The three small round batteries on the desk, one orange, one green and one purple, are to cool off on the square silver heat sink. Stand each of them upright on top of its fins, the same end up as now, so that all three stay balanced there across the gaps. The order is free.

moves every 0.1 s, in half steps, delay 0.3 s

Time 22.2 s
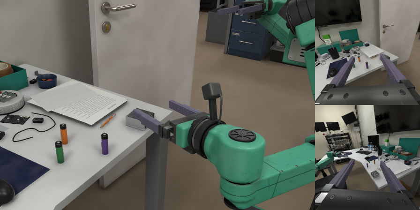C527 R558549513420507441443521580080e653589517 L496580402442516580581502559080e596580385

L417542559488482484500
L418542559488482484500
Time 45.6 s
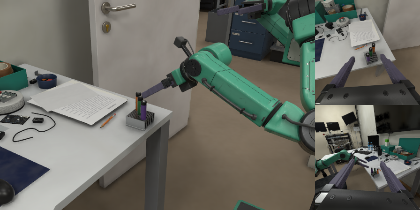C527 R558549513420507441443521579080e653589517 L501597463440563550565501576080e583579381

hold
hold
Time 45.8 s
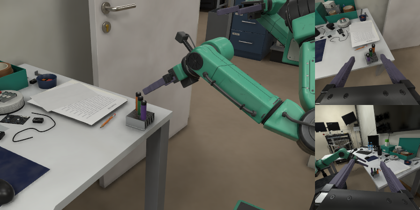C527 R558549513420507441443521579080e653589517 L501595463441563550564500576080e582579381

hold
hold
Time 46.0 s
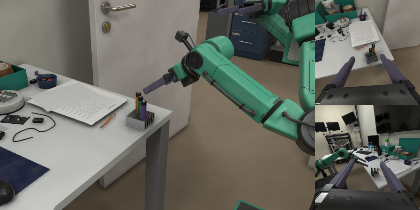C527 R558549513420507441443521579080e653589517 L501595463441564550564500576080e582579381

hold
hold
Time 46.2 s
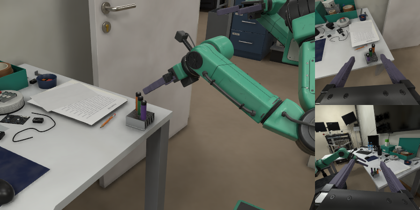C527 R558549513420507441443521579080e653589517 L501595463441564550564500576080e582579381

hold
hold
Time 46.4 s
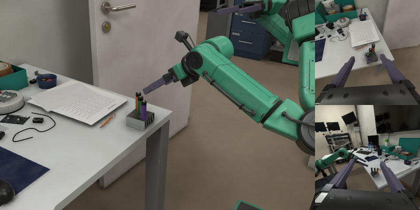C527 R558549513420507441443521579080e653589517 L501595463441564550564500576080e582579381

hold
hold
